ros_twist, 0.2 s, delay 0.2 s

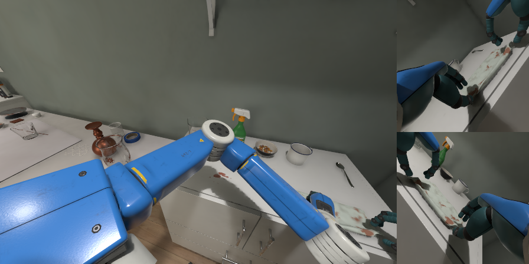R 554 -330 140, 32 20 -93, 79 49 38, 28, tips 15 25 124, 21 68 125, 4 68 125. L 511 -152 139, 38 -2 -93, -92 7 -38, 28, tips 16 -25 124, 21 -68 126, 4 -69 125. Base. Head 33 35. Camera 127 45 611, 69 45 -57, 55 -84 0

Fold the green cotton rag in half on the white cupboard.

right_twist: {linear: {x: -0.006, y: 0.000, z: 0.029}, angular: {x: -0.33, y: 0.53, z: 0.00}}
right_gripper: {position: 0.028}
right_thumb: {thumb_x: 0.000, thumb_y: 0.000, thumb_z: 0.000}
right_index: {index_x: 0.000, index_y: 0.000, index_z: 0.000}
right_middle: {middle_x: 0.000, middle_y: 0.000, middle_z: 0.000}
left_twist: {linear: {x: -0.002, y: -0.006, z: 0.027}, angular: {x: 0.05, y: 0.61, z: 0.00}}
left_gripper: {position: 0.028}
left_thumb: {thumb_x: 0.000, thumb_y: 0.000, thumb_z: 0.000}
left_index: {index_x: 0.000, index_y: 0.000, index_z: 0.000}
left_middle: {middle_x: 0.000, middle_y: 0.000, middle_z: 0.000}
cmd_vel: {linear: {x: 0.000, y: 0.000}, angular: {z: 0.00}}
head: {pan: 0.00, tilt: 0.00}
